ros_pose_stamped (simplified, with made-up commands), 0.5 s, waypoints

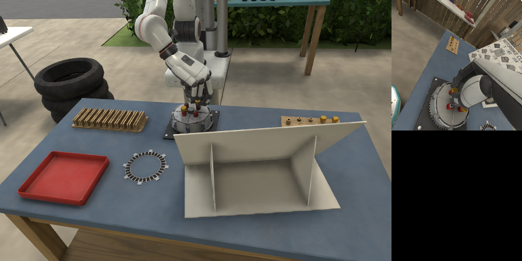R 506 128 105, -3 -1 -100, 23 97 -1, 11, tips 20 49 176, 34 82 178, 9 82 178, -14 58 83, -30 59 76. Base. Camera 1305 315 636, -75 -19 -64, -19 98 -7
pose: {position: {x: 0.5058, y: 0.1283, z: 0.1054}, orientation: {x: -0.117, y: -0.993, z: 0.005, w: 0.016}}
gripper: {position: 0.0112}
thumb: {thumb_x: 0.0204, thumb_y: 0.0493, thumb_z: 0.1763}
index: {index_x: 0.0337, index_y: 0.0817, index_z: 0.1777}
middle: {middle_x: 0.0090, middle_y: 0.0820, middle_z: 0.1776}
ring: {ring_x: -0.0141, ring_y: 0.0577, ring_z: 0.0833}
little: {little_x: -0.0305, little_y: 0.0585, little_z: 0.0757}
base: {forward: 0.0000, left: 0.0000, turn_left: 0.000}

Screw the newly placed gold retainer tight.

pose: {position: {x: 0.5040, y: 0.1287, z: 0.1046}, orientation: {x: -0.437, y: -0.900, z: 0.005, w: 0.004}}
gripper: {position: 0.0000}
thumb: {thumb_x: 0.0221, thumb_y: 0.0610, thumb_z: 0.1730}
index: {index_x: 0.0326, index_y: 0.0759, index_z: 0.1760}
middle: {middle_x: 0.0081, middle_y: 0.0760, middle_z: 0.1754}
ring: {ring_x: -0.0142, ring_y: 0.0600, ring_z: 0.0801}
little: {little_x: -0.0305, little_y: 0.0595, little_z: 0.0727}
